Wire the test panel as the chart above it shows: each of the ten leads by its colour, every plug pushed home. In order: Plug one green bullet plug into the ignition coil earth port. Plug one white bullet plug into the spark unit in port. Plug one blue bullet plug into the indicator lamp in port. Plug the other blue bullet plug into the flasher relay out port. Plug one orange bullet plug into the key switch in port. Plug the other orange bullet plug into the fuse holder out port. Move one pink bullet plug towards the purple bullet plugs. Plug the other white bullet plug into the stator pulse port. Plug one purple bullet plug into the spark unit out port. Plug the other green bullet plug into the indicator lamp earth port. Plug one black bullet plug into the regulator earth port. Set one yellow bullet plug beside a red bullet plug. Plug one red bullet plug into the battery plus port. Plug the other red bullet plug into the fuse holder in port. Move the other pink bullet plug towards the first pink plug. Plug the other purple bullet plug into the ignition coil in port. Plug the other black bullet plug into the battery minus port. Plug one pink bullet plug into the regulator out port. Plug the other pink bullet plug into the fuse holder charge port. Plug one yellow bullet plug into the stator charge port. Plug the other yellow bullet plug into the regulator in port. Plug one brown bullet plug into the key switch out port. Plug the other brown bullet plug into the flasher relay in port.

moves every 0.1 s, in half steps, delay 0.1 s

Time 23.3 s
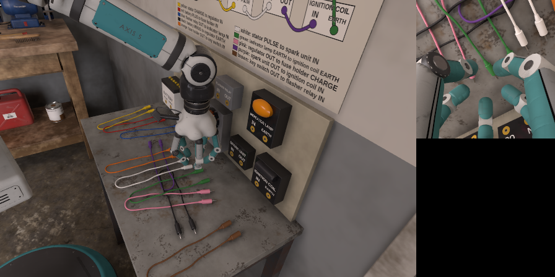C536 R497614383500600500588500548039t500472647i526492647m516522646r484522647l474491647e407507367

Re486532497
Re488528498
Re492526499
Re492522499
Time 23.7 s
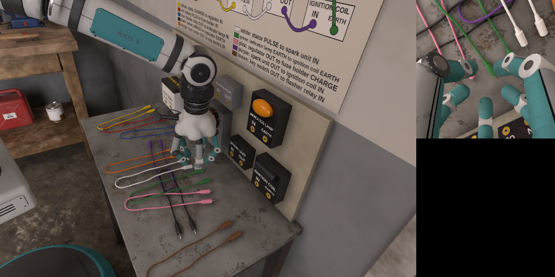C536 R497614383500600500588500548039t500472647i526492647m516522647r484522647l474491647e404514366

Re492520499
Re494518500
R498500499e494518500
Re494516498
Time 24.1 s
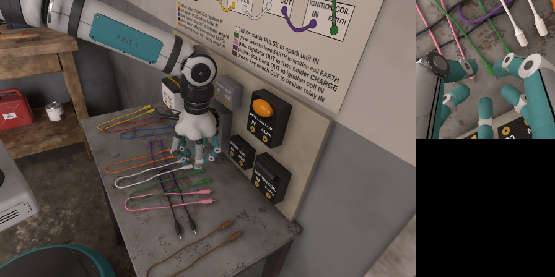C536 R497614383500600500588500548039t500472647i526492647m516522647r484522647l474491647e403518366

Re496514499
hold
Re496510499
hold
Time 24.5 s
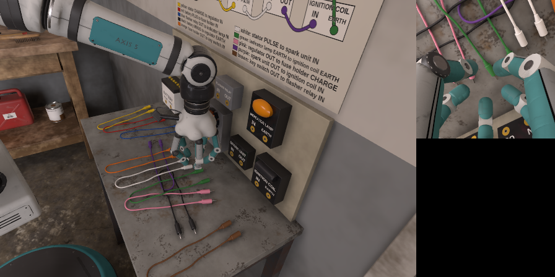C536 R497614383500600500588500548039t500472647i526492647m516522647r484522647l474491647e402521366

hold
hold
hold
hold
R499510497500504500500
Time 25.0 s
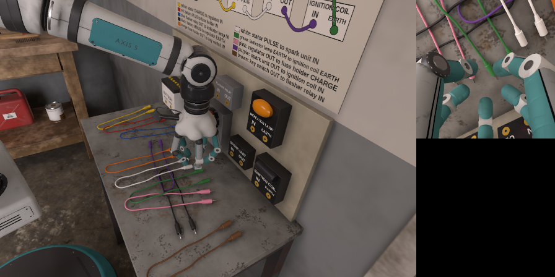C536 R497614383500600500588500548039t500472647i526492647m516522647r484522647l474491647e401522366

R498522495500508500500
R499534496500514500500
R501542496501518498500
R501546496501518498500
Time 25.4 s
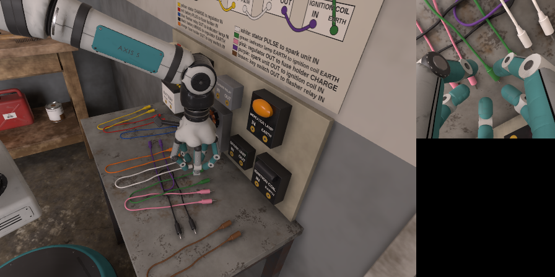C536 R497620383500600500591500541039t500472647i526492647m516522647r484522647l474491647e403523366

R499546496500516500500
R499542496500512500500
R499536497
R498524499
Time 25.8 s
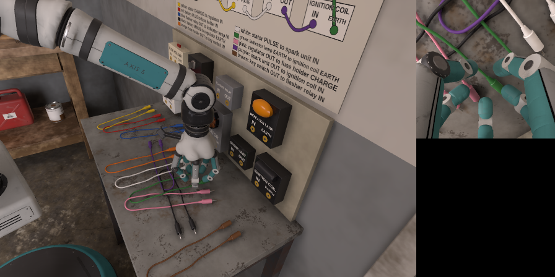C536 R498630382500600500595500531039t500472647i526492647m516522647r484522647l474491647e406525366

R498516499
R499508497
hold
hold
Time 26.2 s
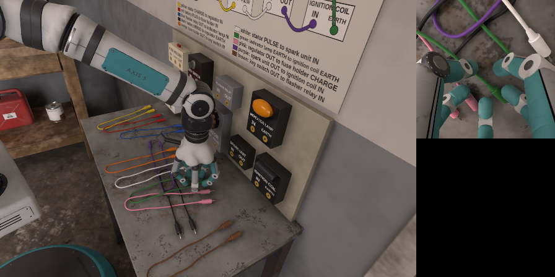C536 R498634382500600500595500532039t500472647i526492647m516522647r484522647l474491647e408526366

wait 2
R497500501
R497502501
R498504499500502500500
R498504499
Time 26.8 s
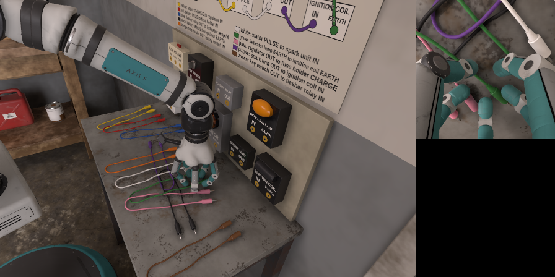C536 R498634382500600500595500531039t500472647i526492647m516522647r484522647l474491647e408526366

R498504499
R496504499
R496504499
R498504499
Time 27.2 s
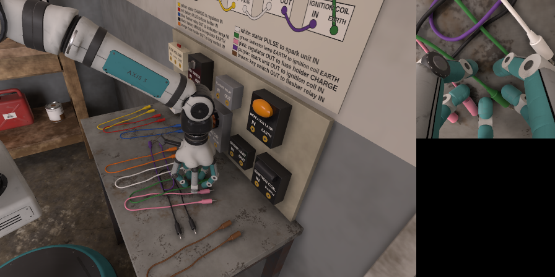C536 R498635382500600500595500531039t500472647i526492647m516522647r484522647l474492646e408526366

hold
R498498499
Ri501500500
hold
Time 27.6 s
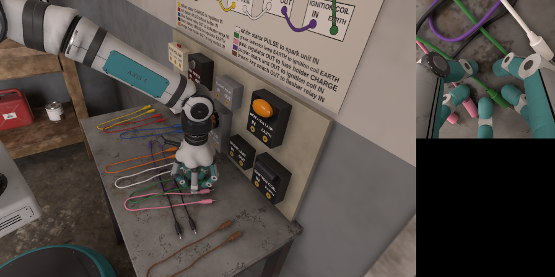C536 R498635382500600500595500531039t500472647i526491647m516522647r484522647l474492646e408526366

hold
hold
hold
Rt500503500i497501500m499498500r501498500l502501500
Rt500505500i495502500m497496500r503496500l504501500
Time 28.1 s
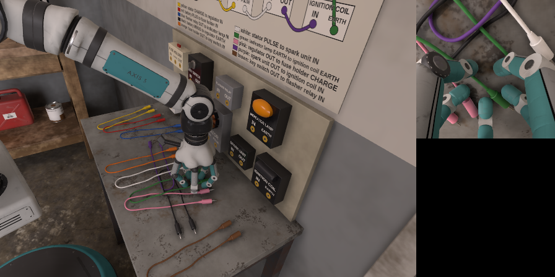C536 R497635382500600500595500531039t500473647i526491647m516522647r484522647l474492646e408526366

Rt500505500l504501500
Rt500505500i495502500m497496500r503496500l505501500
Rt500505500i495502500m497496500r503496500l505501500
Rm497496500r503496500l505502500
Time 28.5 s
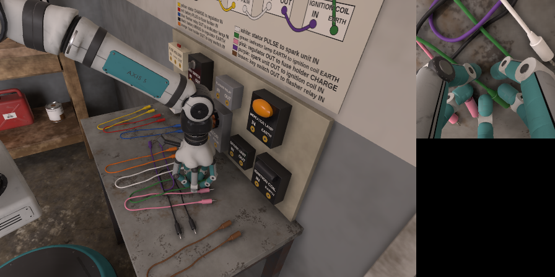C536 R497635382500600500595500531028t500479647i521493647m513518647r487518647l478493647e408526366

Rt500503498i495501498m497496498r503496498l504502498
Rt500510495i486504493m491488493r509488493l513505493
Rt500500501i499500500m499499500r501499500l501500500
Rt500498502i503499502
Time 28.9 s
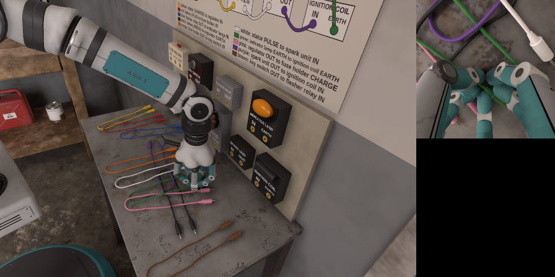C536 R497636382500600500595500531013t500486644i512496643m510511644r490511645l487496643e408526366

Rt500495502m501505503r499505502
Rt500497501m501505502
Rr500504502
Rt500500501r500503501
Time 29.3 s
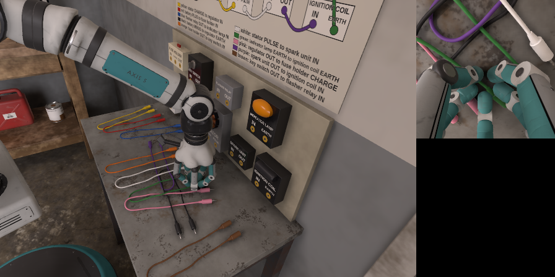C536 R497635382500600500595500531020t500482647i517494646m511514646r489514646l483494646e408526366

Rt500501500m500503501
Rr501501500
hold
Rt500497500i503499500m501504501r499503500l497499501
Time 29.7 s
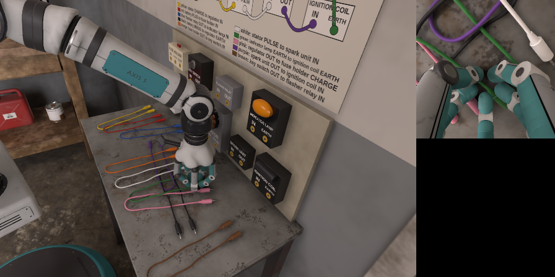C536 R497635382500600500595500531021t500482647i517494647m511515647r489516647l483494646e408526366

Rt500493500i507498500m504508500r496507500l493498500
Rt500492500i507498500m505509500r495508500l493498500
Rm505508500r496505500
Ri503499500m504505500r498502500
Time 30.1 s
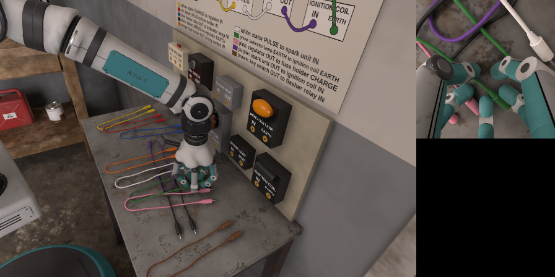C536 R497635382500600500595500531036t500475647i523493646m514522647r485522647l477493646e408526366

Rm503503500
Rm501500500r500499500
Rm499497500
Rm498496500
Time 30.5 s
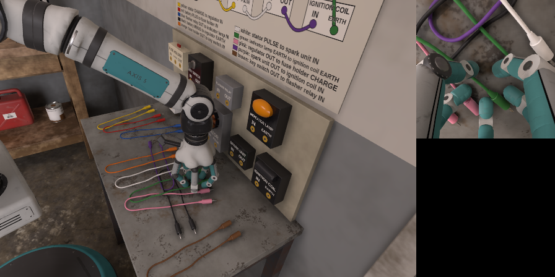C536 R498635382500600500595500531040t500474647i525492646m517525647r484522647l476492646e408526366

Rr500499500
hold
R500498500
R502498501
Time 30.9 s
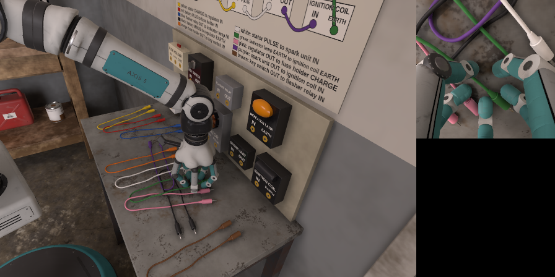C536 R497635382500600500595500531037t500474647i525492646m515522647r484521647l476492646e408526366

R504498501
R504498501
R504498501
R504498501
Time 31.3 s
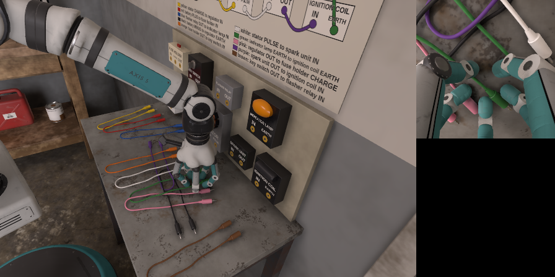C536 R498635383500600500595500531037t500474647i525492646m515521647r484521647l476492646e409526367

hold
hold
R498498499
hold
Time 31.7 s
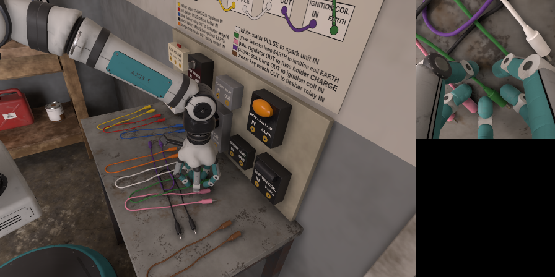C536 R499635383500600500595500531037t500474647i525492646m515521647r484521647l476492646e409527367

hold
hold
Rt500501500
Rt500504500i497501500m498497500r502497500l503501500
Rt500505500i496501500m497496500r503496500l504501500
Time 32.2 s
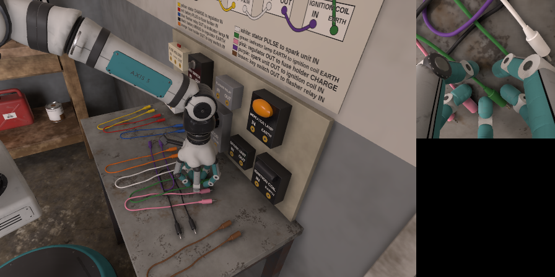C536 R499635383500600500595500531036t500474647i525492646m515521647r484521647l476492646e409527367

Rt500505500i496501500m497496500r503496500l504501500
Rt500505500i495502500m497495500r503496500l504501500
Rt500501500i499500500m499499500r501499500l501500500
Rt500506497i491503496m494492495r506492495l509503496
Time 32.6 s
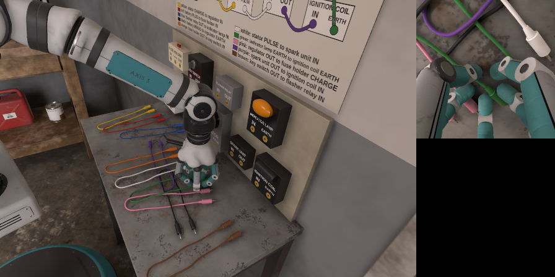C536 R499635383500600500595500531026t500480647i520493647m513517647r487517647l480493646e409527367

R498498499t500514493i482506490m488484489r512483489l518506490
Rt500519489i475508484m484478483r517478483l525508484
Rt500515490i480507486m484482484r516481484l520507486
Rt500492504i509498506m501506504r499507504l491497506
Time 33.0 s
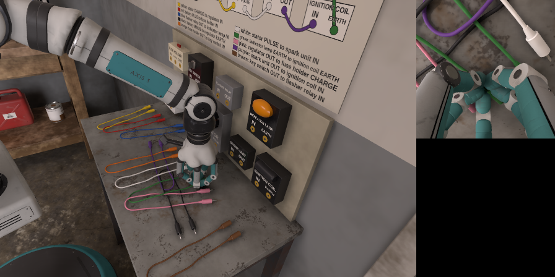C536 R499635383500600500595500531009t500489643i508497641m510508643r490509643l492497641e409527367

Rt500490505r499507504
Rt500490505
Rt500493503i505499502m499504501
Rt500496502m499504501r501503501
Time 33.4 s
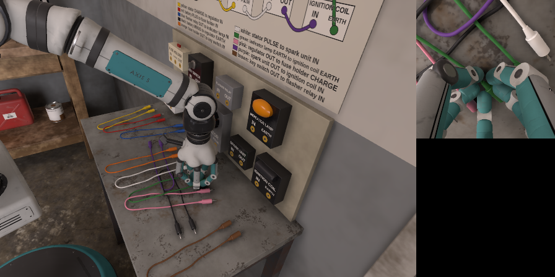C536 R499635383500600500595500531019t500481647i515495646m511512646r489513646l485495646e409527367

Rm499504501
Rt500499500m499504501r501502500
Rt500501500m499504501
Rm499504501r502502500
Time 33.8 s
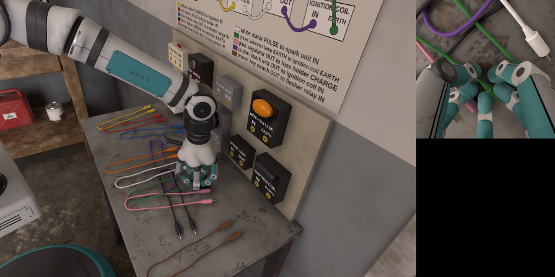C536 R499635383500600500595500531023t500478648i517495646m511513646r488515647l483494647e409527367

Rt500502500r502501500
Rt500502499
Rt500502499
Rt500504499i499500500m499501501r502500499l501501500
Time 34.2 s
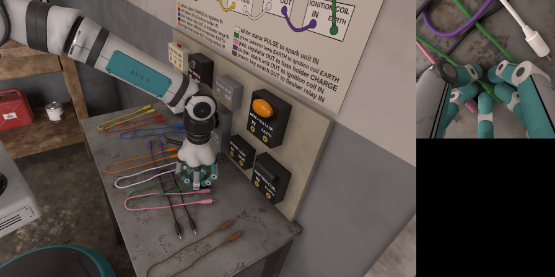C536 R499635383500600500595500531023t500480648i517495646m511515647r488516647l483494647e409527367

Rt500505499i497501500m497497500r501499499l503501500
Rt500506497i494502497m496494497r505493496l506502497
Rt500512493i484505491m489486490r511484490l516505490
Rt500516490i479507486m485481485r515479485l521507486
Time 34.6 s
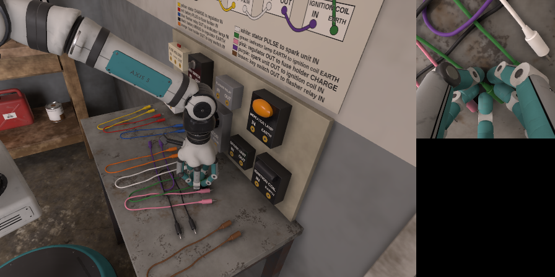C536 R499635383500600500595500531018t500485646i514496646m511513647r489515647l486495646e409527367

Rt500508496i489504494m490490492r511488492l511504494
Rl509503495
Rt500508496i492503495m489490492r511490492l510503494
Rt500509495i491503494m488489491r512488491l511504493
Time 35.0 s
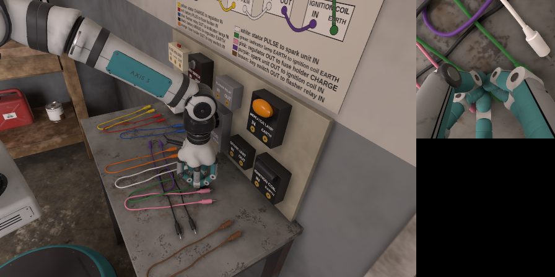C536 R499635383500600500595500531010t500489644i507497642m510509645r490509645l492497643e409527367

Rm489490491r511489491
Rm488489491r511488491
Rt500510494i490504493m488488490r512487489l512504492
R498498499t500511494i488504492m487487489l513504491
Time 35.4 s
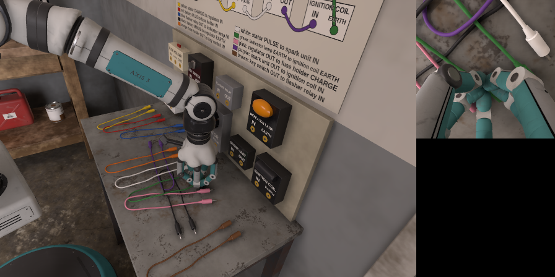C536 R499635383500600500595500531009t500489645i507497642m510509645r491509645l492497643e409527367

R498492499t500510494i489504493m488488490l512504492
R498486499t500509495i491503494m488489491r511488491l511504493
R501480496501498496500i492503495m489490492r511489492l510503494
R502478494503496492500t500507496i493502496m490491493r510491493l508503495
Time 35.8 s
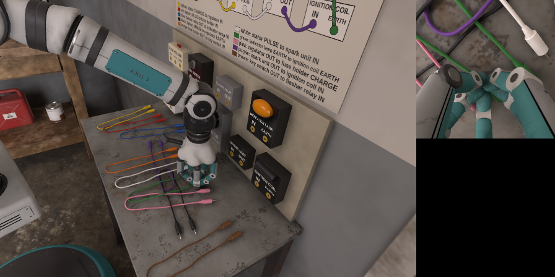C536 R499634383500600500595500531009t500489644i507498642m510508645r491509645l492498643e409526367

R502478490504496489500t500504498i498501499m493495496r507494495l504501498
R503480486505496487500t500502499i500501500m494497497r505496497l501500499
R503482486505494485500i499500500
R504482489505494487500l502501499
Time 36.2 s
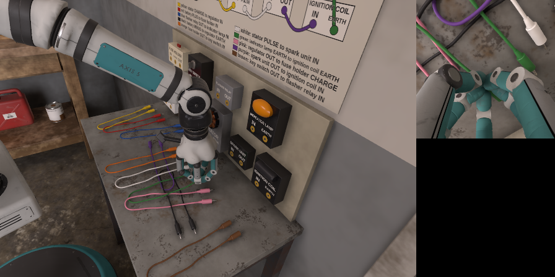C536 R500630381508600503594492533010t500488645i508497643m510509646r490509646l492497644e404524365

R504482489505494487500t500497502i506498503m498503501r501502501l495499503
R503484491504494489500
R497502503499502504500t500498501
hold
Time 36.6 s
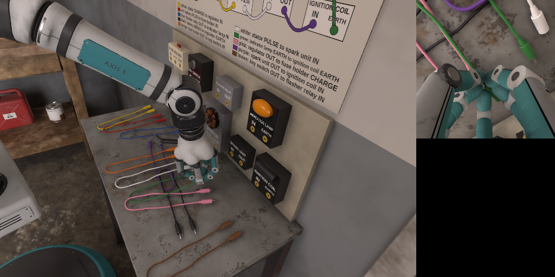C536 R501626379517598507591482537014t500485647i512496645m510512647r490511647l488496646e399521363

Rm498500499r503501499
hold
Rm497500499
Rr503500499
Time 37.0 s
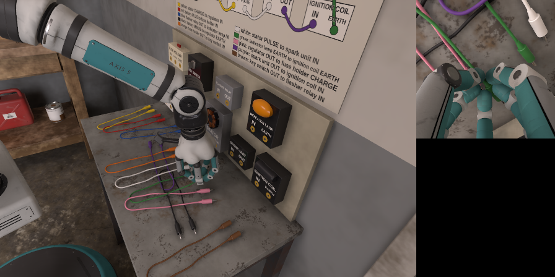C536 R501628380513599505592486536015t500485647i514495646m510512647r490512647l487496646e401522364

R498500499m496499499r504500499
R500504500499500504500
R501508503497498508500
R502514507497498509500m495499498
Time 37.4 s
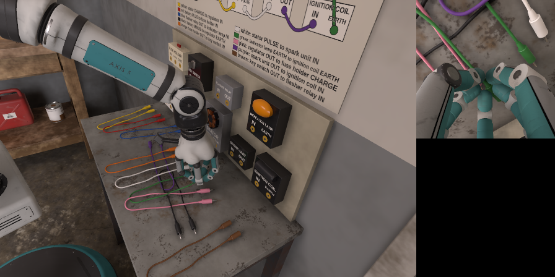C536 R501628380512599505592487536015t500485647i514495646m510512647r490512647l487496646e402522364

R501518509496498511500r505499498
R500516506496498511500
R500514506494498511500m494499498
R501508504495498507500r506499498
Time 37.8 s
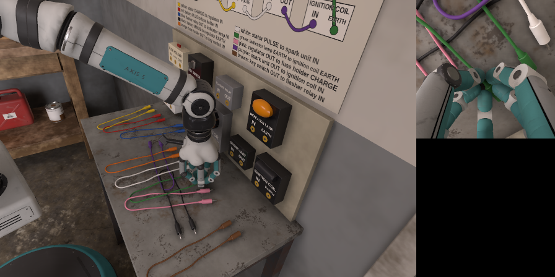C536 R501632382504600502593496537015t500485647i514495646m510512647r490512647l487496646e408526366

R499504502499498504500
Rm494498498
Rm493498498r507498498
hold
